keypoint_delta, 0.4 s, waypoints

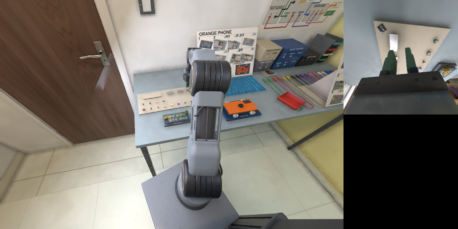R 112 487 622, 0 100 -1, 49 -1 -87, 24. Base. Head -27 51. Camera 545, 0 77 64, 100 0 0

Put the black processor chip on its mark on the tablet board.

R538511558491500496511500511 B500500500 E501499
